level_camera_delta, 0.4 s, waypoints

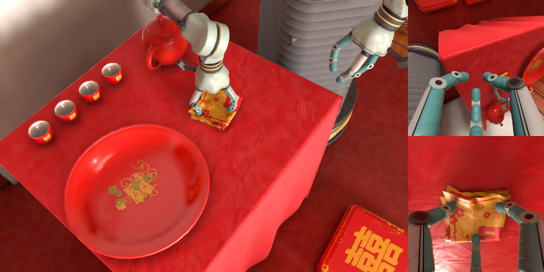R -34 813 652, -2 100 1, 83 1 56, 83, tips 0 -49 146, 42 24 146, -44 25 146. L 289 688 624, -42 90 -11, -31 -25 -92, 30, tips 0 23 147, 20 -12 146, -20 -12 147. Camera 831, -6 83 55, 100 7 0

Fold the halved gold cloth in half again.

R495501502500500500521t500490500i508505500m489506500 L501500500500501500501t500501500i501499500m500500500
